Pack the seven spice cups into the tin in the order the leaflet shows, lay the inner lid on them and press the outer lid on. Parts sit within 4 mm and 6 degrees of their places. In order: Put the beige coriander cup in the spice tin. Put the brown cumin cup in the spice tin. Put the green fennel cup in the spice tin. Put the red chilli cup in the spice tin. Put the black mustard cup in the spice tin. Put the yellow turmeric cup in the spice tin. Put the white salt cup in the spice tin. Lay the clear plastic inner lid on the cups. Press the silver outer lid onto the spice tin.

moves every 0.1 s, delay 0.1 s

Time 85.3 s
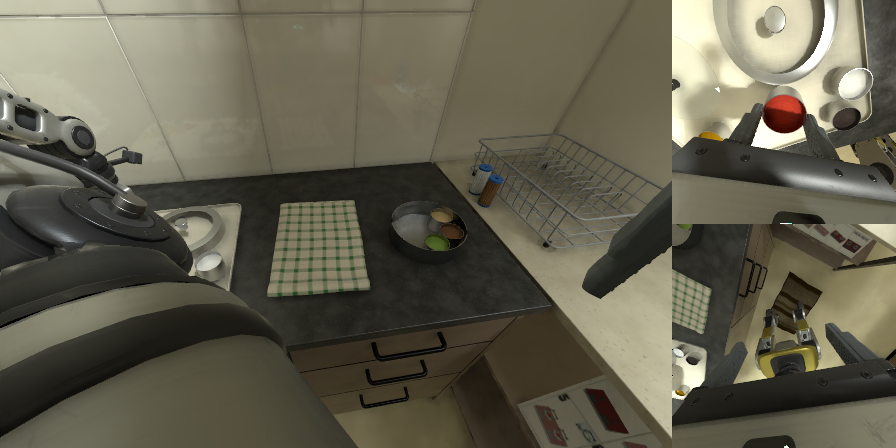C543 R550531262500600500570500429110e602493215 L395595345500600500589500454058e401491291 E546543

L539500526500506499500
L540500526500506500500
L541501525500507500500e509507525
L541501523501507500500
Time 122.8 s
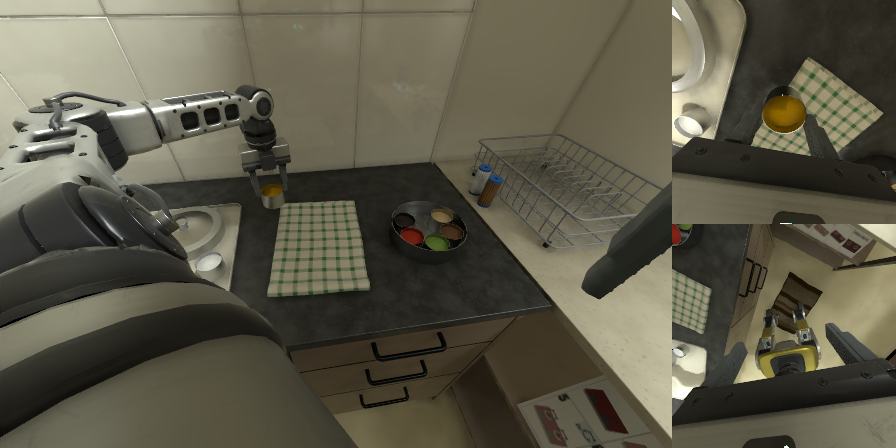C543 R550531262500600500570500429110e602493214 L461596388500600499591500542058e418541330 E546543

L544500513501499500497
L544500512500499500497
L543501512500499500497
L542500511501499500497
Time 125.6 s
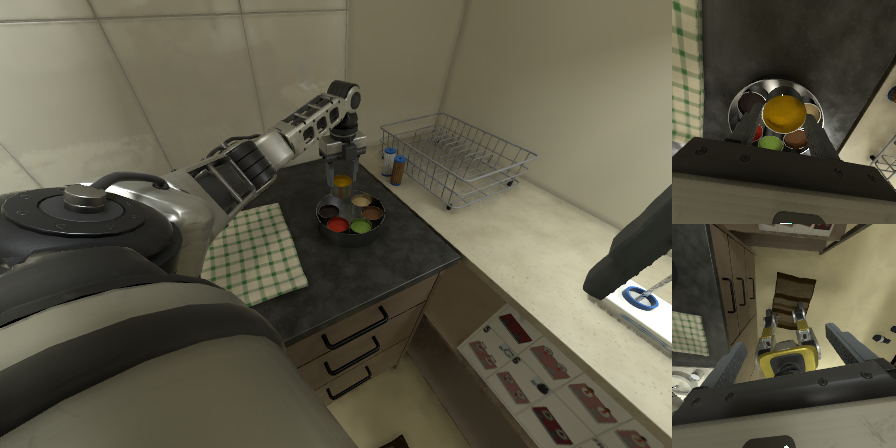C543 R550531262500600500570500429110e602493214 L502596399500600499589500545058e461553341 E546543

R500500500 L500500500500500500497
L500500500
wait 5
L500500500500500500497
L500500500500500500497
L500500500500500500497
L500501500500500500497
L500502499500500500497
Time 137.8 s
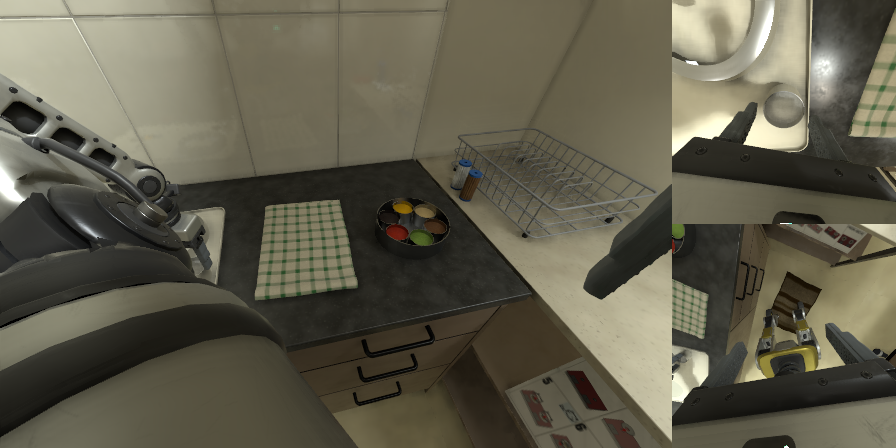C543 R550531262500600500570500429110e602493214 L419610336500600500600500494072e406492303 E546543

hold
L500501500
hold
hold
hold
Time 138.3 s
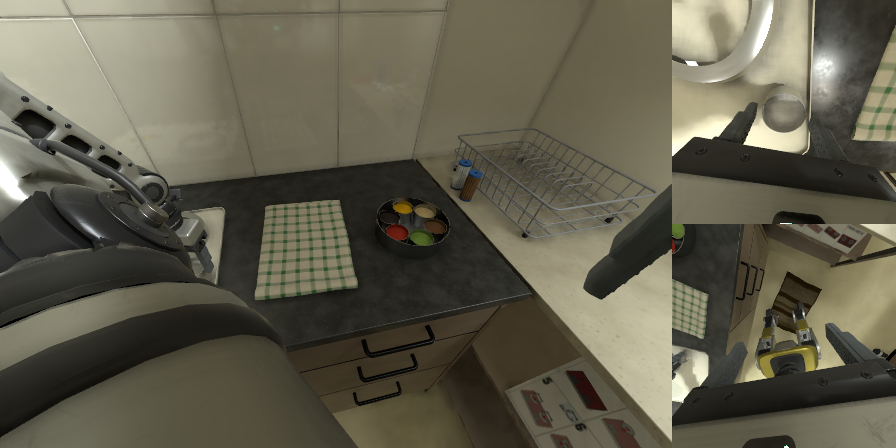C543 R550531262500600500570500429110e602493214 L419612336500600500600500494072e406493305 E546543

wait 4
L500500500500500500497
L500500500500500500497
L500500500500500500497
hold
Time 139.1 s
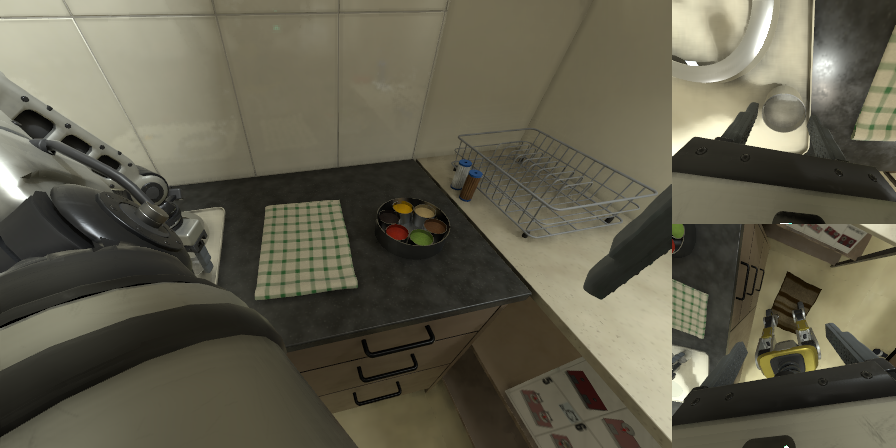C543 R550531262500600500570500429110e602493214 L419612336500600500600500494066e406493305 E546543

L500500500500500500497
hold
L500500500500500500497
hold
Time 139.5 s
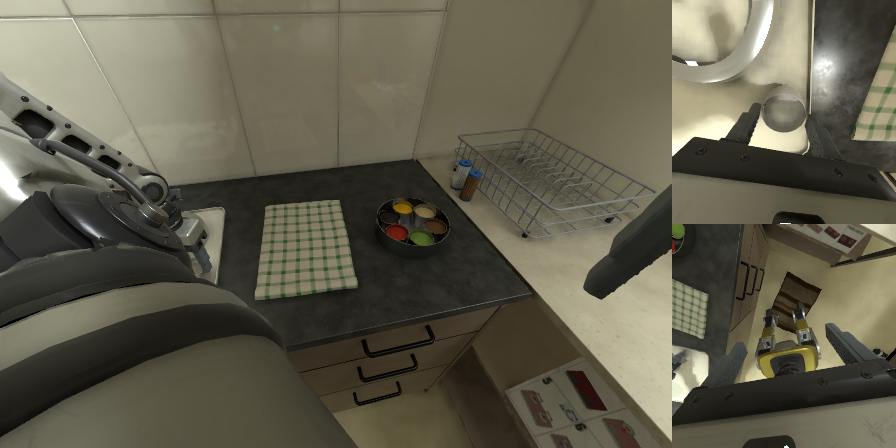C543 R550531262500600500570500429110e602493214 L419612336500600500600500494060e406493305 E546543

L500500500500500500497
hold
L500500500500500500497
hold
L500500500500500500497
L500500500500500500497
L500500500500500500497
L500500500500500500497
L500500500500500500497
L500497500500500500497
L500489500500500500497
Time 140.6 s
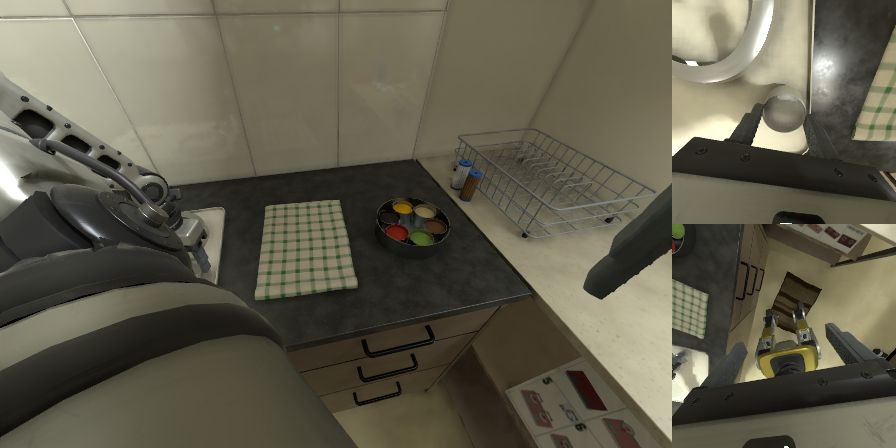C543 R550531262500600500570500429110e602493214 L419612336500600500600500494058e406493305 E546543

L500479500500500500497
L501470500500500500497
L504468502500500500497
L511473506500501500497
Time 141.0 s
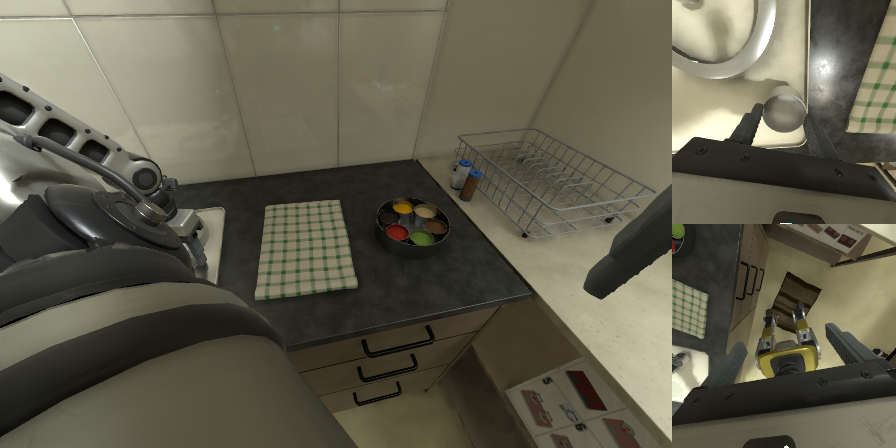C543 R550531262500600500570500429110e602493214 L419604336500600500600500494058e406489299 E546543

L521482510
L530492516500502500500
L537499519499502500500
L539501519500502500500
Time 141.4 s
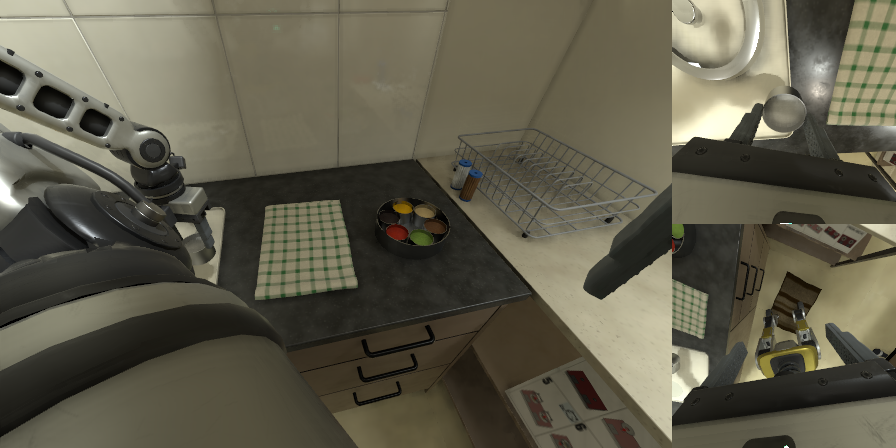C543 R550531262500600500570500429110e602493214 L429596342500600500600500491058e408487301 E546543

L539500518500502500500
L539500518500502500500
L540500518500502499500
L540500517501503499500
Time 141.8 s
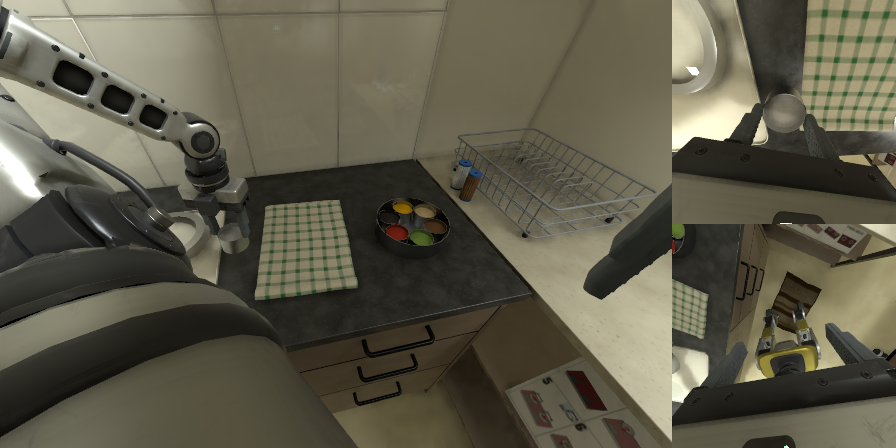C543 R550531262500600500570500429110e602493214 L444596349499600499599501489058e410491309 E546543

L540500516
L540500515500502500497
L540500515500503500500
L541501514500503500497
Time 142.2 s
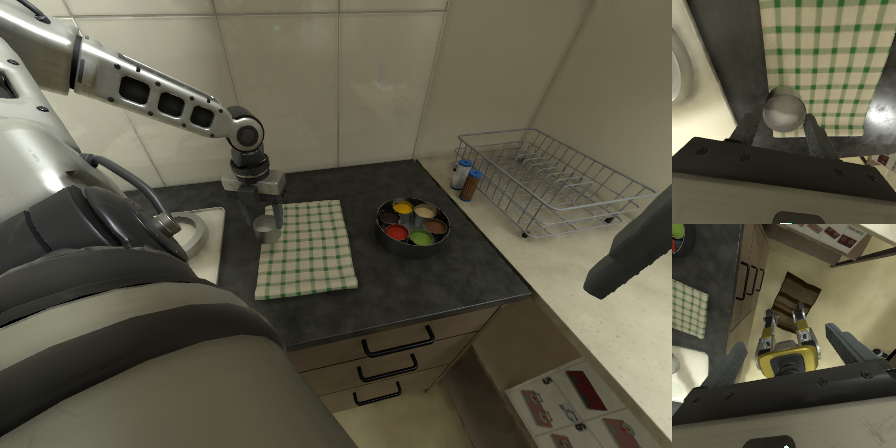C543 R550531262500600500570500429110e602493214 L463596357499600500599501485058e413507322 E546543

L538501513500503499497
L530500511500501499497
L523500509501500500497
L522500507501501500497
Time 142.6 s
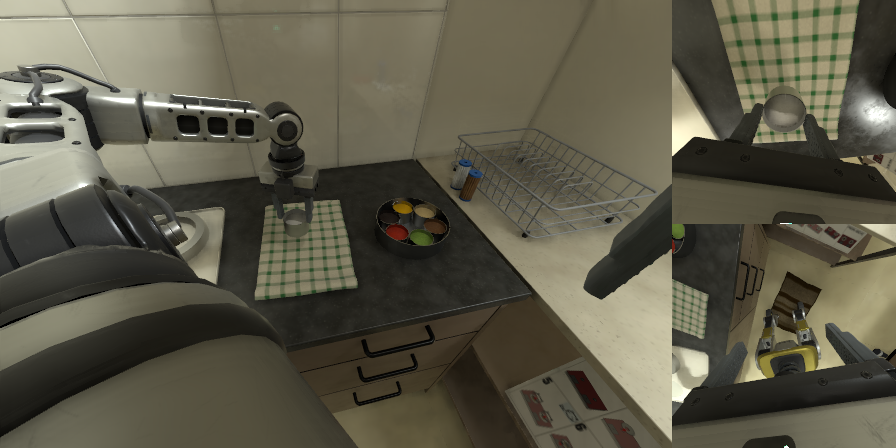C543 R550531262500600500570500429110e602493214 L476596361500600499598500482058e414531327 E546543

L529500507500502500497
L536501510500502500497
L542501511500502500497
L543500510501503500497e543516514
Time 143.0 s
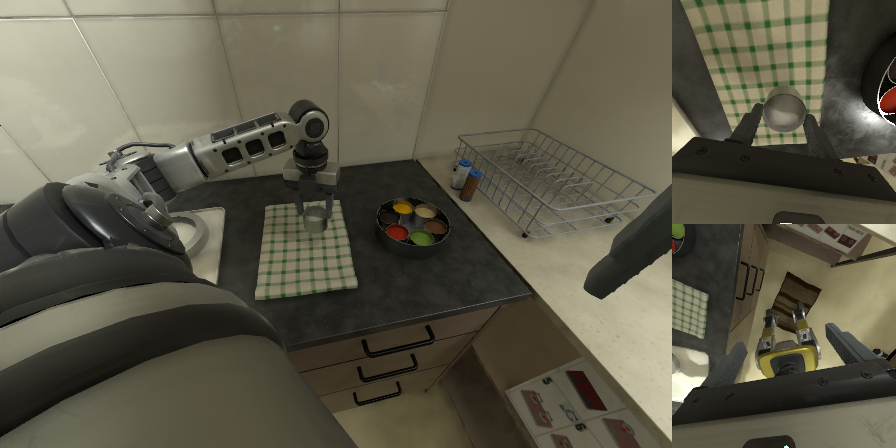C543 R550531262500600500570500429110e602493214 L490597366500600499598500480058e431557333 E546543

L543499509501503500497e541507513
L542499509501502499497e541503512
L543500508500502499497e540500510
L542500508500502500497e540497508
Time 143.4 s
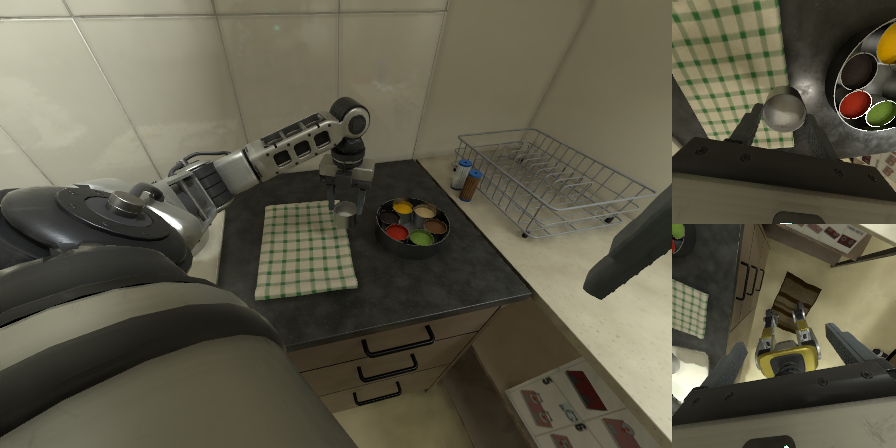C543 R550531262500600500570500429110e602493214 L507596369500600500597500477058e445559337 E546543

L542500508501502500497
L543501507501503499500
L543501506500503499500
L543500505500502500497
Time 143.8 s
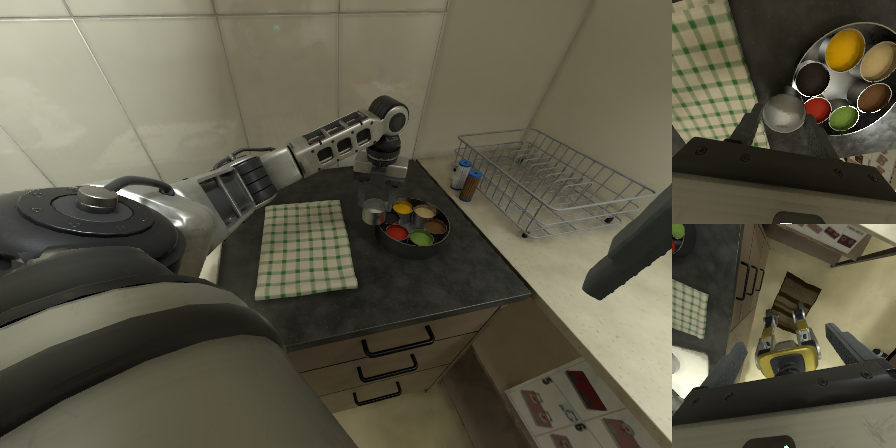C543 R550531262500600500570500429110e602493214 L525597373500600500596500473058e463558339 E546543

L541500504501502500500
L537500504
L530500503500501499500
L524499503500502499500
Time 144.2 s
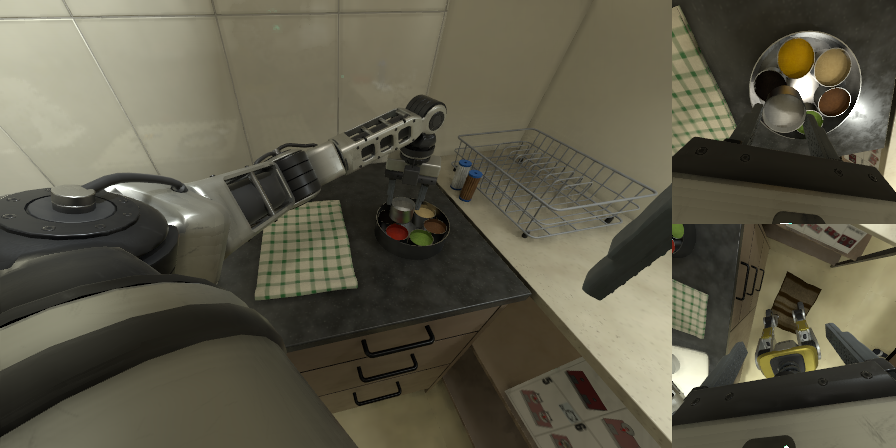C543 R550531262500600500570500429110e602493214 L542597375499600500596501471058e482554338 E546543

L515499502500501500497
L507500501501500500497
hold
hold
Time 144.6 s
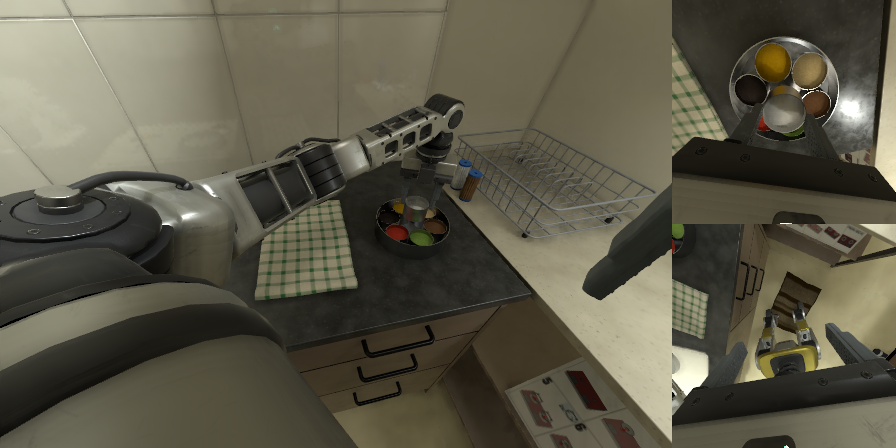C543 R550531262500600500570500429110e602493214 L549597376500600500595500469058e490551336 E546543

L499499500499500500497
L500499500499500500497
L500499500500500500497
L500500499500500500497
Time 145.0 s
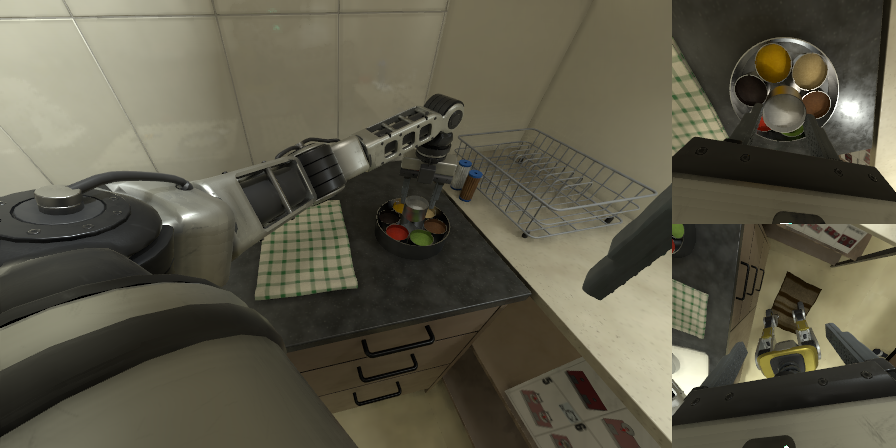C543 R550531262500600500570500429110e602493214 L549597376500600500595500469058e490551336 E546543

L500500499500500500500
L500500500
L500501500500500500497
L500502500500500500497
L500504500500500500497
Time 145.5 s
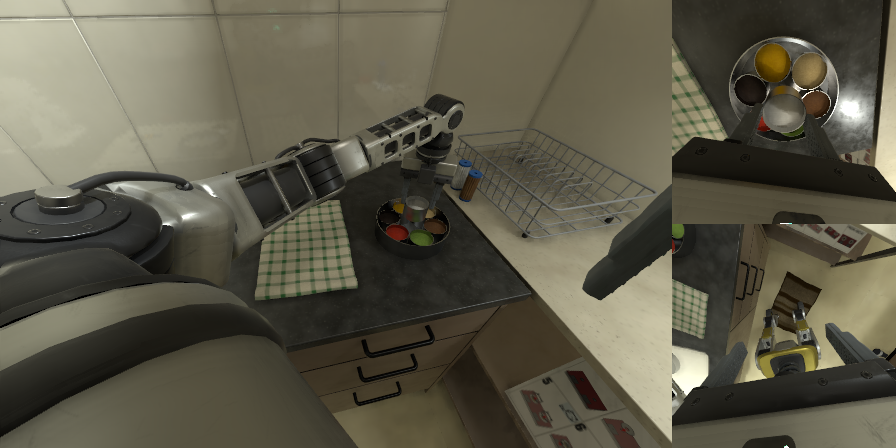C543 R550531262500600500570500429110e602493214 L549597376500600500595500469058e490552336 E546543

L500505499500500500497
L500506499500500500497
L500506499500500499497
L500506500500500499497
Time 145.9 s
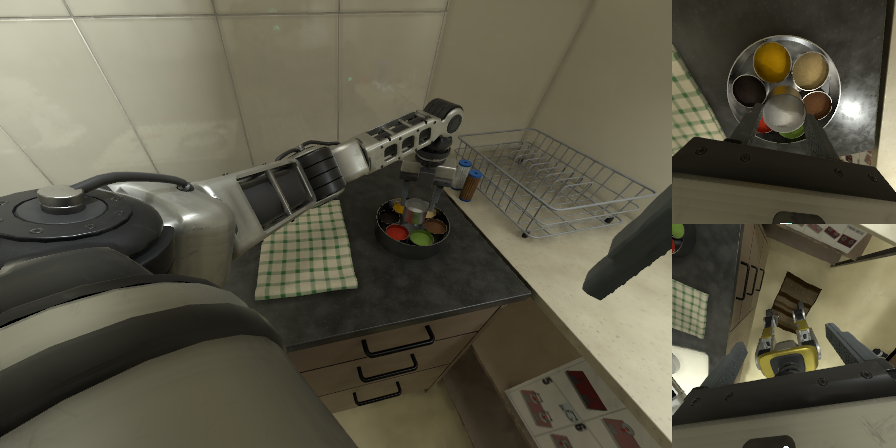C543 R550531262500600500570500429110e602493214 L549599375500600500595500469058e490552336 E546543

L500504500500500500497
L500502500
hold
hold
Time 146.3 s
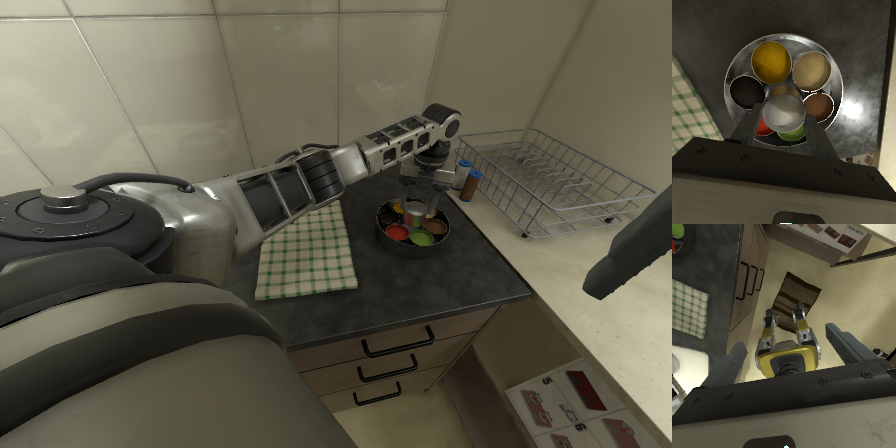C543 R550531262500600500570500429110e602493214 L549601375500600500595500469058e489553336 E546543

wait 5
L500500500500500500497
L499501500500500500497
L499502500500500500497
L499502500500500500497
L500503501500500500497
L500503501
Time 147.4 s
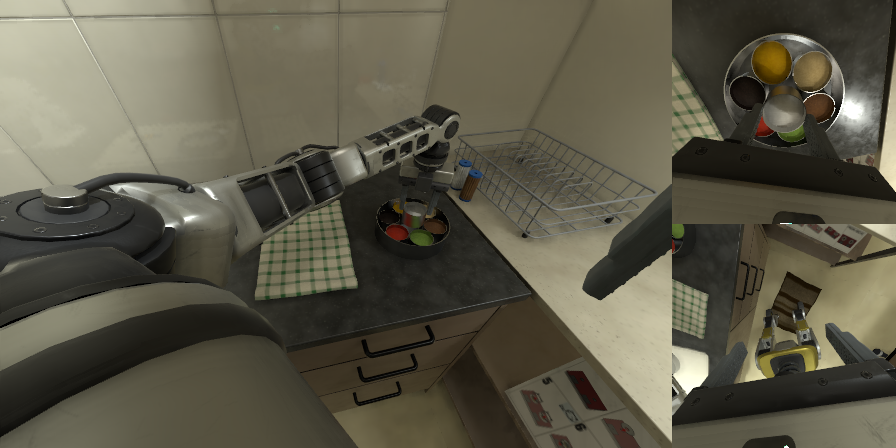C543 R550531262500600500570500429110e602493214 L549602375500600500595500469058e489554336 E546543

L500503500500500500497
L500503499
L501502500501500500497
L501501500501500500497
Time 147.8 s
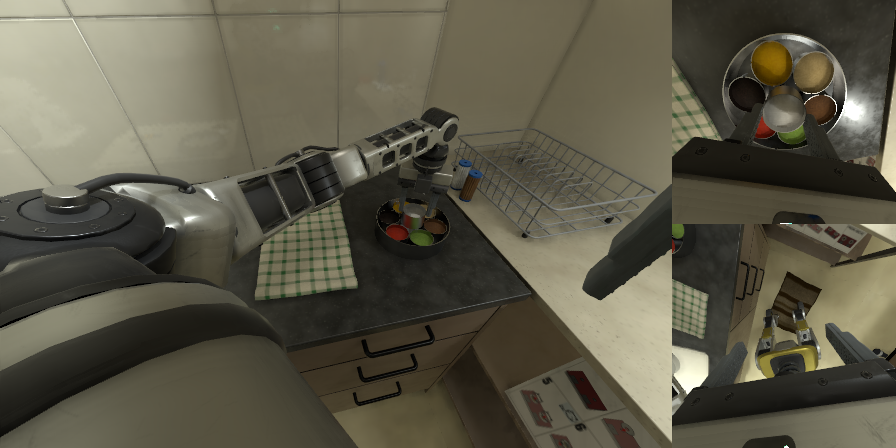C543 R550531262500600500570500429110e602493214 L549603375500600500595500469058e489554335 E546543

L500501500500500500500
hold
hold
L500499500500500500497
